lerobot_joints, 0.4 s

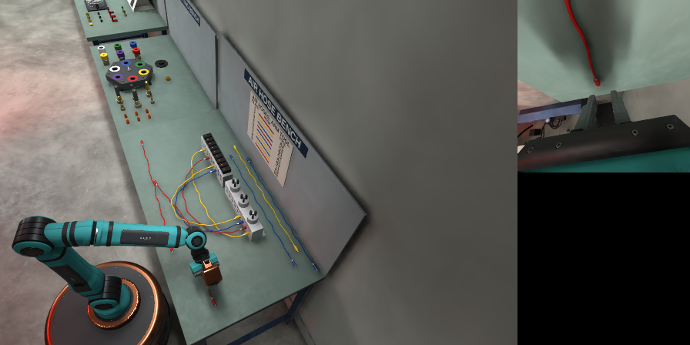R joints 29 -11 120 -44 62 88, 447 -370 77, -9 -66 -75, 99 -14 0, 26. Base. Camera 204 -811 1450, 45 45 -77, 78 -62 9
{"j1.pos": 28.9, "j2.pos": -11.2, "j3.pos": 120.2, "j4.pos": -44.4, "j5.pos": 61.9, "j6.pos": 87.7, "grip.pos": 24, "forward.pos": 0.0, "left.pos": 0.0, "turn_left.pos": 0.0}

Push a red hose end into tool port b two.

{"j1.pos": 34.4, "j2.pos": -9.8, "j3.pos": 121.0, "j4.pos": -45.7, "j5.pos": 58.4, "j6.pos": 87.4, "grip.pos": 24, "forward.pos": -0.1, "left.pos": 0.0, "turn_left.pos": 0.0}
